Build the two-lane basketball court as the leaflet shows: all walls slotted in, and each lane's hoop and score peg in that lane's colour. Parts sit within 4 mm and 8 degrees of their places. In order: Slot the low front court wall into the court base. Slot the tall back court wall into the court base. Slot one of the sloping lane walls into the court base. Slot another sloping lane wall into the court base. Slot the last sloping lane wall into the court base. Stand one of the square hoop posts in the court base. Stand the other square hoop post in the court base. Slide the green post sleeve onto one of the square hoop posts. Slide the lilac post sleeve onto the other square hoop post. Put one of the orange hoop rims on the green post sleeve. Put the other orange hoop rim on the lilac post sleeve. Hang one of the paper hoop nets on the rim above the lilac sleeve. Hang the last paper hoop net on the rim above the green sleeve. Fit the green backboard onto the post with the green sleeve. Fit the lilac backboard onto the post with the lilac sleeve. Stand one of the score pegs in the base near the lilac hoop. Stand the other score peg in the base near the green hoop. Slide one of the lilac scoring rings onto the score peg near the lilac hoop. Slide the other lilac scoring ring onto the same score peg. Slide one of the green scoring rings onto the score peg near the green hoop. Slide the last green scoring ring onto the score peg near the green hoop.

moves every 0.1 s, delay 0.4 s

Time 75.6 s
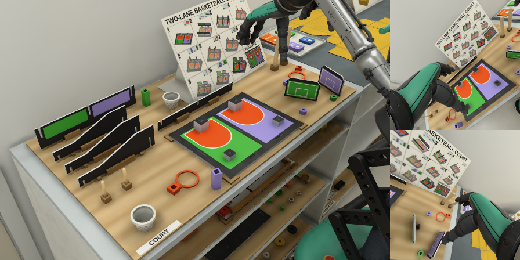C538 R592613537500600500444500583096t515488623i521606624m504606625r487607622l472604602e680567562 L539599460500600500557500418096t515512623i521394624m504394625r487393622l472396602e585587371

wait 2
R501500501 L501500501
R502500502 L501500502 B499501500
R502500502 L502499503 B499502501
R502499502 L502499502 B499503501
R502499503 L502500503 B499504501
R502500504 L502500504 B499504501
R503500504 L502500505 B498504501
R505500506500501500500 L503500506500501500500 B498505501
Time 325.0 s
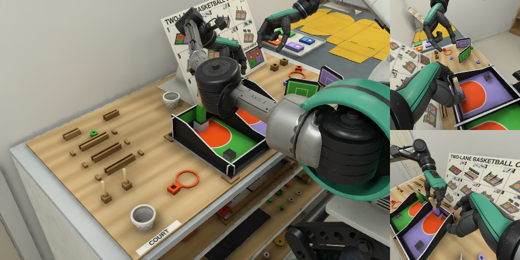C538 R554627522472577443410500543028t515517624i515576625m506544574r490540566l478540559e666604507 L527636501529591470429500430028t515483624i515423625m507456574r490460566l479461560e508599419

L492480482501492501500
L489489472500488500500
L487497465499485499500
L487500463500484499500e468504446
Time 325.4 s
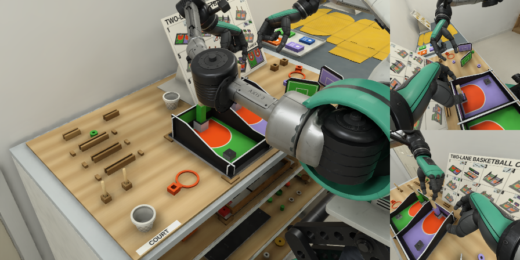C538 R554627522472577443410500543028t515517624i515576625m506544574r490540566l478540559e666605507 L526624499529592473432500427028t515483624i515423625m507456574r490460566l479461560e504594415

L488500463500484499500e474501445
L489499463499484499500e481500447
L488499464499485499500e487500449
L486501465500485499500e491500450
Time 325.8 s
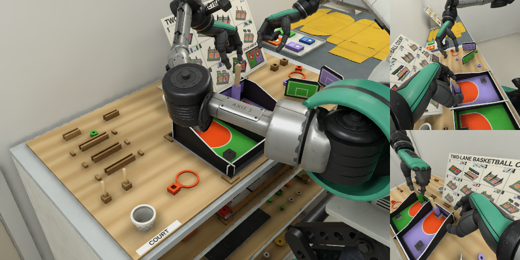C538 R554627522472577443410500543028t515517624i515576625m506544574r490540566l478540559e666605507 L521623485534592481450500413028t515483624i515423625m507456574r490460566l479461560e490595395

L484504465500485499500
L482505465499485499500
L481507466499484499500
L481509467499484500500
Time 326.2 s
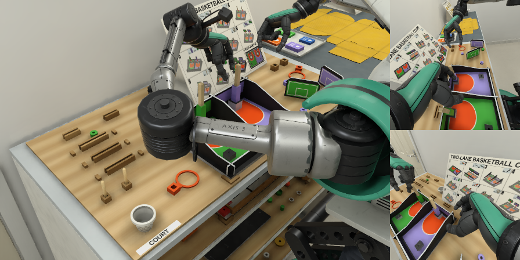C538 R554627522472577443410500543028t515517624i515576625m506544574r490540566l478540559e666604507 L515623469539592489472501404028t515483624i515423625m507456574r490460566l479461560e483595372

L481510467500485500500
L480511467500485500500
L479511467500485499500
L479512467500485499500
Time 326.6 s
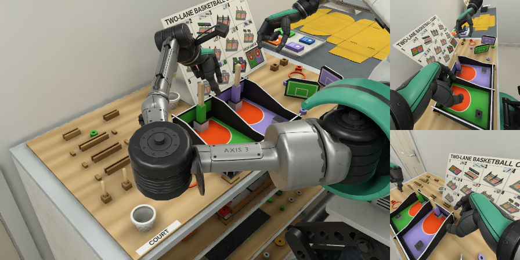C538 R554627522472577443410500543028t515517624i515576625m506544574r490540566l478540559e666604507 L507627455541591498495500400028t515483624i515423625m507456574r490460566l479461560e484596351

L480512467499484500500
L481512467499484500500
L481512467500485499500
L480513467500485499500
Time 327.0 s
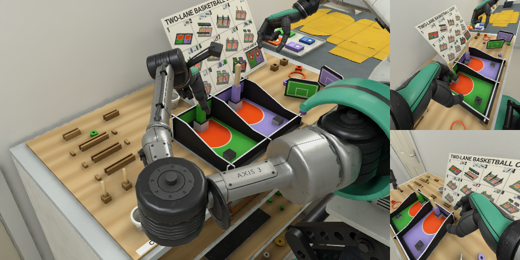C538 R554627522472577443410500543028t515517624i515576625m506544574r490540566l478540559e666604507 L499632441541591508518501402028t515483624i515423625m507456574r490460566l479461560e490596332

L481514469500485500500
L482517471500485500500e524498475
Re500499501 L484520474499485500500e522500479
L486522476499486500500
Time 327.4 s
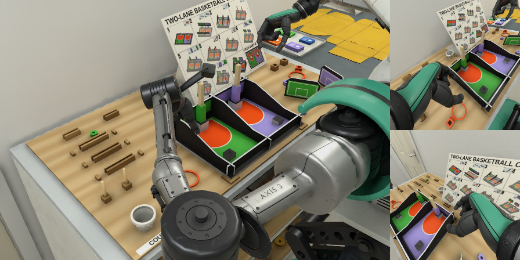C538 R554627522472577443410500543028t515517624i515576625m506544574r490540566l478540559e666604507 L491636429539590517538500408028t515483624i515423625m507456574r490460566l479461560e501594316

L487523479500487500500
L490527480500488500500
L491527482500489500500
L491527483500489500500
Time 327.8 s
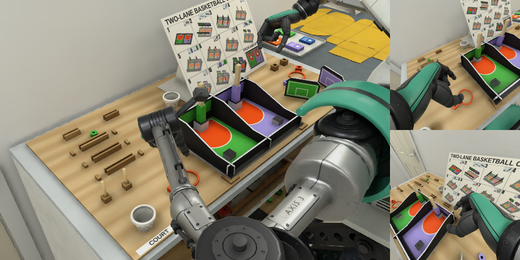C538 R554627522472577443410500544028t515517624i515576625m506544574r490540566l478540559e666604507 L484645418535591524558500418028t515483624i515423625m507456574r490460566l479461560e510593307

L492525486500490500500
L495519490500492500500
L497511493499495500500
hold
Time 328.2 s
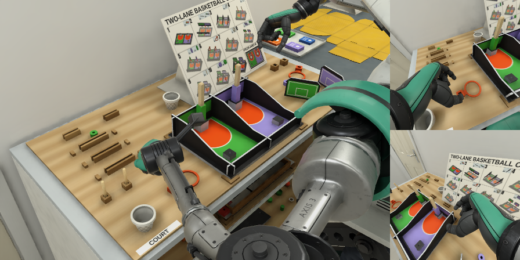C538 R554627522472577443410500543028t515517624i515576625m506544574r490540566l478540559e666604507 L480656410530590530571500429028t515483624i515423625m507456574r490460566l479461560e515591303

hold
L500500500
hold
hold
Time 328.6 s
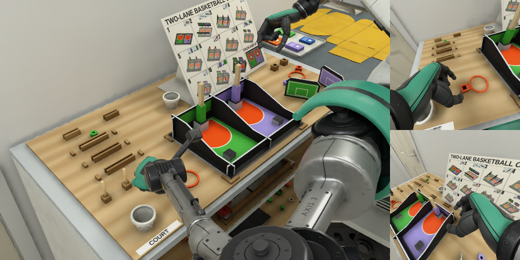C538 R554627522472577443410500543028t515517624i515576625m506544574r490540566l478540559e666604507 L478662407528590532576500435028t515483624i515423625m507456574r490460566l479461560e516590303

hold
L501503501
L502506503
L503510505
L504512506
L505513507501499501500
L505513506
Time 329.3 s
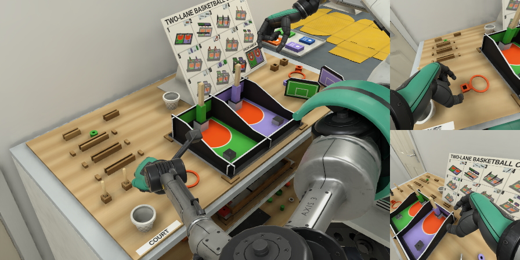C538 R554627522472577443410500543028t515517624i515576625m506544574r490540566l478540559e666604507 L478663408528591532576499435028t515483624i515423625m507456574r490460566l479461560e515590303

L504510505
L502507503
hold
hold
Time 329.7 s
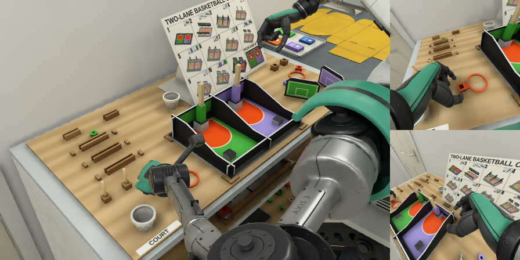C538 R554627522472577443410500543028t515517624i515576625m506544574r490540566l478540559e666604507 L480668410527590533577500436028t515483624i515423625m507456574r490460566l479461560e512592305

Lt499500501
hold
hold
hold
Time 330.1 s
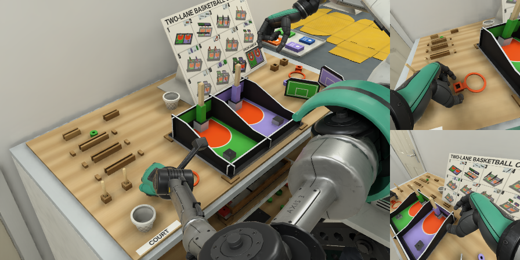C538 R554627522472577443410500543028t515517624i515576625m506544574r490540566l478540559e666604507 L481670411527590533577500436028t515483625i515423625m507456574r490460566l479461560e511593306

hold
L501503500500500500500
L502503500
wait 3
Lt501495500i500504501
hold
Li500504500
Lt501495500i500506500
Lt500495500i500506500
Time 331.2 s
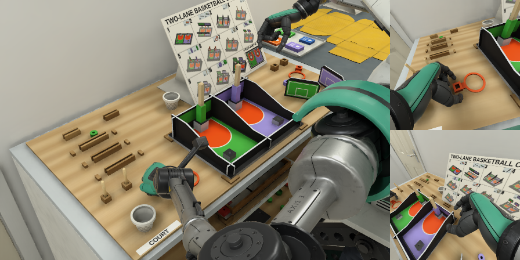C538 R554627522472577443410500543028t515517624i515576625m506544574r490540566l478540559e666604507 L481670411527590533576500435027t514482625i515423625m507456574r490460566l479461560e511592306

Lt500495500i500505500
Lt500494500i500506500
Lt500493500i500506500
Li500506500
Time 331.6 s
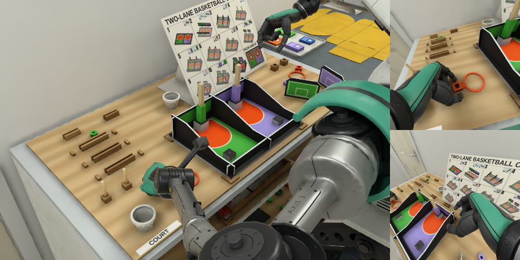C538 R554627522472577443410500543028t515517624i515576625m506544574r490540566l478540559e666604507 L481670411528590532576500435021t515480625i515430626m507456574r490460566l479461560e511592306

Lt499492499i500507499
Lt499491499i501506500
Lt499496499i500503500
Lt499491498i501504498m500500499l500500499
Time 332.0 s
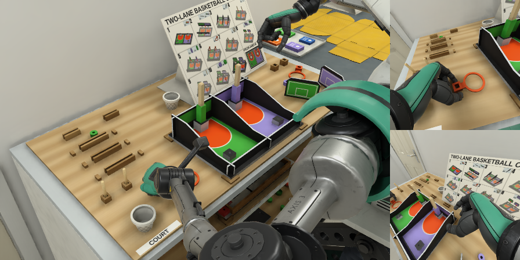C538 R554627522472577443410500543028t515517624i515576625m506544574r490540566l478540559e666604507 L482670411528590533576500435015t516477625i516438626m507456574r490460566l479461560e511592306

Lt499487497i501509497m500500497r500500497l500500498
Lt500485497i502509497l501500497
Lt499486497m500500497r500500497
Lt499485497i501509497m500500497r500500497l501499497
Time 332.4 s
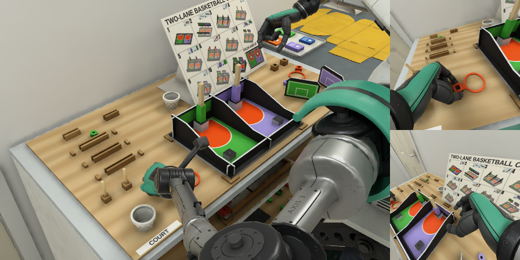C538 R554627522472577443410500543028t515517624i515576625m506544574r490540566l478540559e666604507 L481670411528590533576500436013t516477625i516441626m507456574r490460566l479461560e511592306

Lm500500497
Lm500500497r500500497l500500498
Lm500500497r500499497l500500498
L499502499
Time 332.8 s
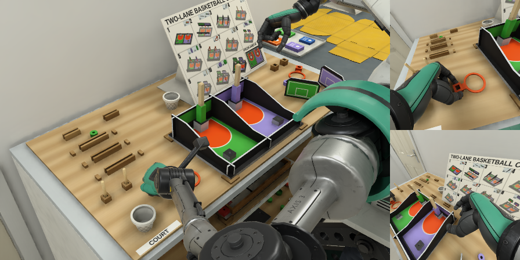C538 R554627522472577443410500543028t515517624i515576625m506544574r490540566l478540559e666604507 L482670411528590533576500436012t517476625i516441626m507456570r490460562l479461556e511593306

Lm500500497r500499497l500499498
L499500500
L499499500i502510497m500500497r500499498l500499498
L499497500
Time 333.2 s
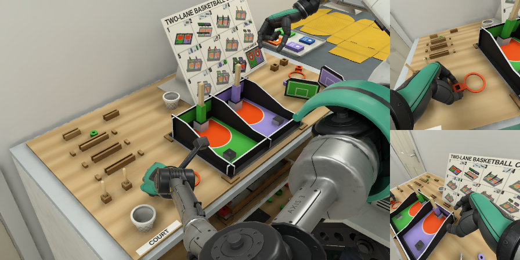C538 R554627522472577443410500543028t515517624i515576625m506544574r490540566l478540559e666604507 L482670411528590533576500436012t517475625i516441626m507456567r490460559l479460553e511592306

L499495499t500491498i501508498m500499499r500498499l500499499
L500493499t501494499i500506498m500500501r500499501l500500501
L500493500m500500503r500500502l500500502
L500495500i501507498
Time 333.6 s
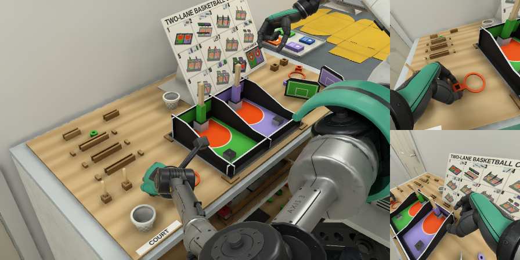C538 R554627522472577443410500543028t515517624i515576625m506544574r490540566l478540559e666604507 L481670411527590533577500436011t515474625i516440626m507456563r490459557l478459551e511592306

L500497500m499500503r500500502l501500502
hold
hold
hold
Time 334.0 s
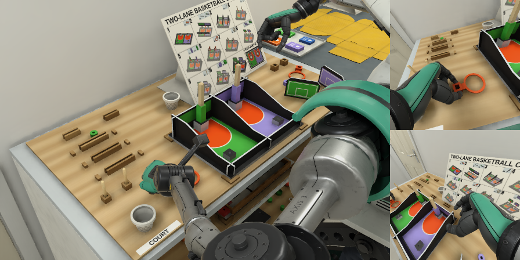C538 R554627522472577443410500543028t515517624i515576625m506544574r490540566l478540559e666604507 L481667411527590533577500436012t515474625i515440626m507456565r490458558l478459553e512592305

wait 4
L500496500
L501492501500501500500e502502498
L502486505500505500500e501502499
L502480509500509500500
L504480513500513499500
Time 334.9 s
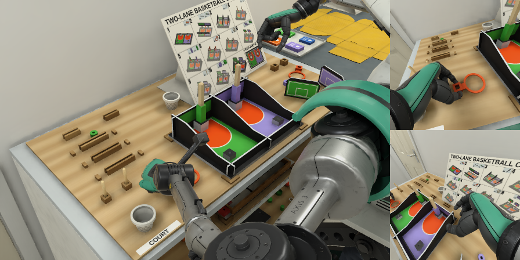C538 R554627522472577443410500543028t515517624i515576625m506544574r490540566l478540559e666604507 L481666411527590533577500436012t515474625i515440626m506456567r490458560l479459554e512591305

L503475517501515499500t502493499l500501501
L504476517501516499500r500501501
L504476517500517499500
L504478517500517500500
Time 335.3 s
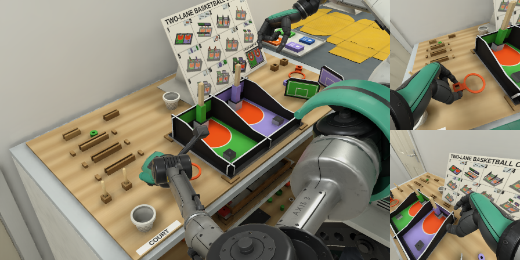C538 R554627522472577443410500544028t515517624i515576625m506544574r490540566l478540559e666604507 L482659414531590529568500427012t515474625i515440626m506456567r490458560l479459554e512592306

L505479517501516500500
L505479518501516499500
L505480518500516499500
L505482519500516500500
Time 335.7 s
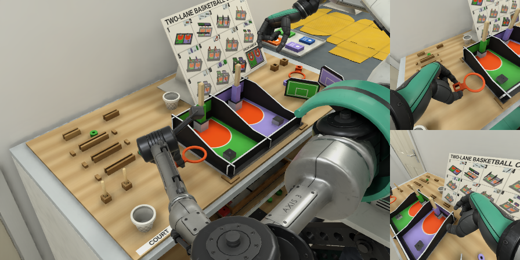C538 R554627522472577443410500544028t515517624i515576625m506544574r490540566l478540559e666604507 L484650421538590522551500414012t517474625i515440626m506456567r490459560l479460555e505594311

L506484519501516500500
L507485520501516499500e482500527
L507486520500516500500
L506487520500516500500
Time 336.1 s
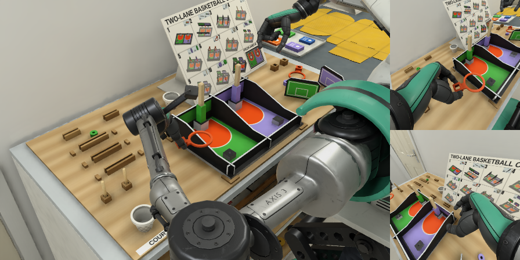C538 R554627522472577443410500543028t515517624i515576625m506544574r490540566l478540559e666604507 L487641429543590512526500403012t517474625i515440626m506456567r490459561l479460555e498596320

L507489521500516500500
L507490522500516500500
L507491522500516500500
L507490522500516500500
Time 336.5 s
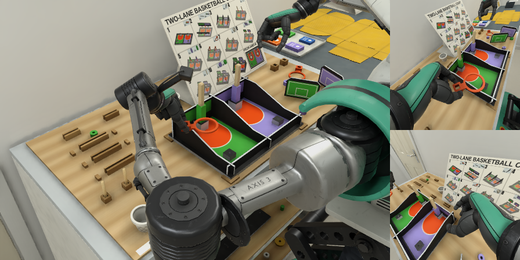C538 R554627522472577443410500543028t515517624i515576625m506544574r490540566l478540559e666604507 L489635436544590503505501400012t517474625i515440626m506456567r490459561l479460555e490596332

L507489522500516500500i501508498
L508490521500516500500t500494499i501507498r500500499
L508491521500516500500
L507491521500516500500e498494540
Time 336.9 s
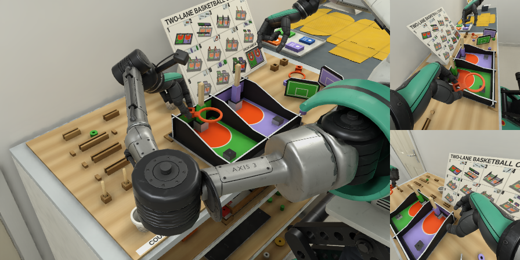C538 R554627522472577443410500543028t515517624i515576625m506544574r490540566l478540559e666604507 L492630446544589491478501402011t517474625i515440626m506456567r490459561l479460555e485597347

L507491522500516500500t500493498i501507498
L507491521500515501500t500492498i501508497l500499499
L508492520500514500500t500493498i501507498m500500499r500499499
L507495519500512500500t500492498i501508497
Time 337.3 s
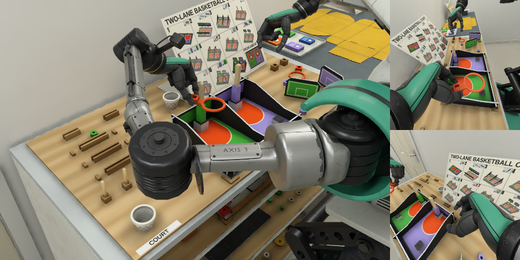C538 R554627522472577443410500543028t515517624i515576625m506544574r490540566l478540559e666604507 L495627454541589482458501409012t517475625i515440626m506456567r490459560l479460555e483596364

L506499518500511500500t500493499i501506499
L504501517500508501500i501506498m500500501r500500501
L504503516500506501500
L503504514500505500500
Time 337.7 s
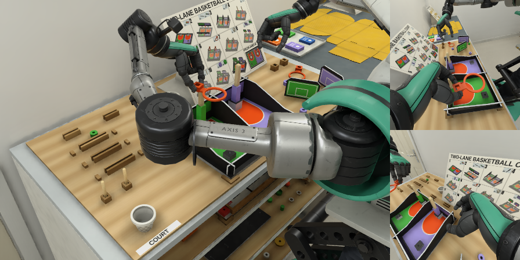C538 R554627522472577443410500544028t515517624i515576625m506544574r490540566l478540559e666604507 L498623464536589472437501422012t516475625i516440626m506456567r490458559l478459554e485595381

L503504513501504500500
L502503510501503500500
L502502506
L501502502
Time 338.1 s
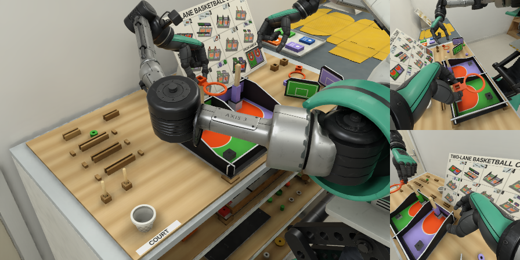C538 R554627522472577443410500543028t515517624i515576625m506544574r490540566l478540559e666604507 L499625471532589469430501429012t516475625i516440625m506456568r490458560l478459554e488594392

hold
L500500500
hold
hold
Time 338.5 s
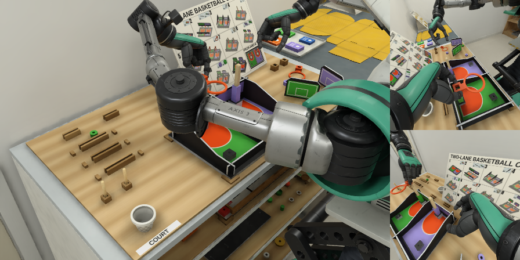C538 R554627522472577443410500543028t515517624i515576625m506544574r490540566l478540559e666604507 L500626474531590468428501431012t516475625i516440625m506456568r490458560l478459554e490595396

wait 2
L500500500499501500500
hold
L501501501499501500500
L500502501499501500500
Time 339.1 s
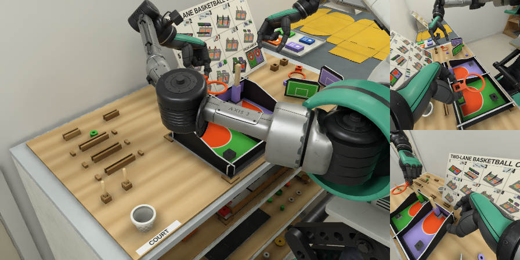C538 R554627522472577443410500543028t515517624i515576625m506544574r490540566l478540559e666604507 L500626474531590469428501431012t516475625i516440625m506456568r490458560l478459554e490595396

L500502501
L500502501499501500500
L500501501
L500500501500501500500
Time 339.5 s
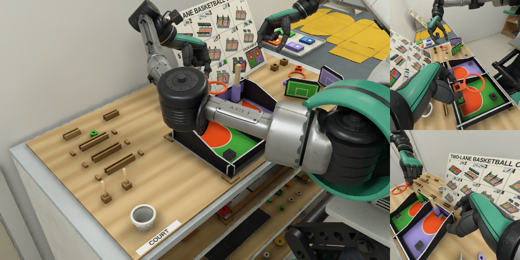C538 R554627522472577443410500543028t515517624i515576625m506544574r490540566l478540559e666604507 L500626474531589467427500432012t516475625i516440625m506456568r490458560l478459554e491595398

hold
hold
hold
hold
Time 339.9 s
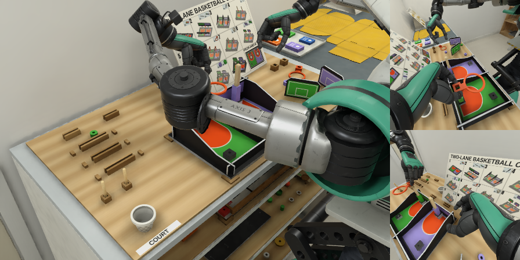C538 R554627522472577443410500543028t515517624i515576625m506544574r490540566l478540559e666604507 L500627475531589466426500433012t516475625i516440625m506456568r490458560l478459554e492595399

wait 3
L500501500
L500501499
L500502499
hold
L500502500
L500502500
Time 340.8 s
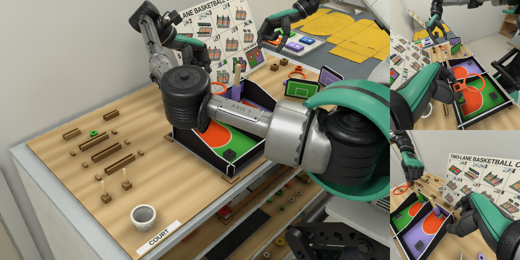C538 R554627522472577443410500543028t515517624i515576625m506544574r490540566l478540559e666604507 L500627474531589466426500433012t516475625i516440625m506456568r490458560l478459554e492595399

L501503500
L500502500
L500501500
L500501500
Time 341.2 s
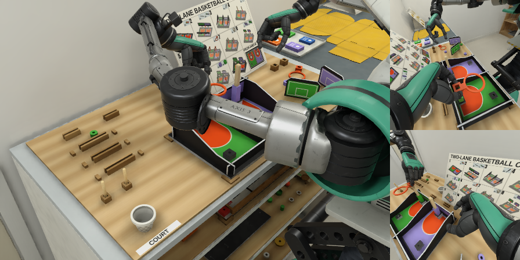C538 R554627522472577443410500543028t515517624i515576625m506544574r490540566l478540559e666604507 L500628474531589466426500433012t516475625i516440625m506456568r490458560l478459554e492596399

hold
hold
hold
hold
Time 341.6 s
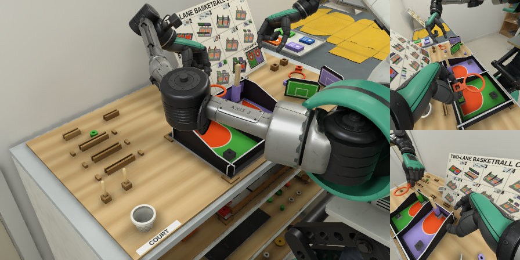C538 R554627522472577443410500543028t515517624i515576625m506544574r490540566l478540559e666604507 L500629475531589466426500433012t516475625i516440625m506456568r490458560l478459554e492596399

hold
L500501499
L500503499
L500504500
L500505500
L501507500
L500507499e500500500
L500508499
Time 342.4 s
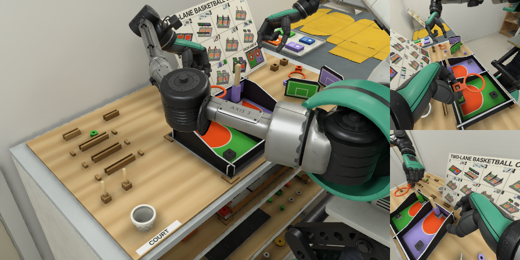C538 R554627522472577443410500543028t515517624i515576625m506544574r490540566l478540559e666604507 L500630474531589466426500433012t516475625i516440625m506456568r490458560l478459554e492597399

L500509499
L500512500
L500511501
L500512500
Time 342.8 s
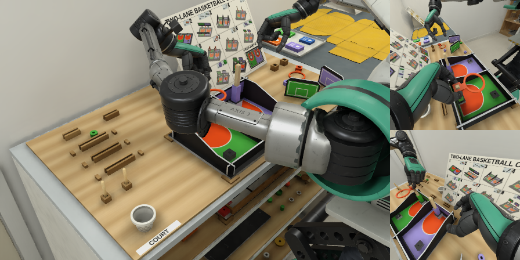C538 R554627522472577443410500543028t515517624i515576625m506544574r490540566l478540559e666603507 L500633474531589466426500433012t516475625i516440625m506456568r490458560l478459554e492597399

L500512499
L500511499
L500511500
L500510500
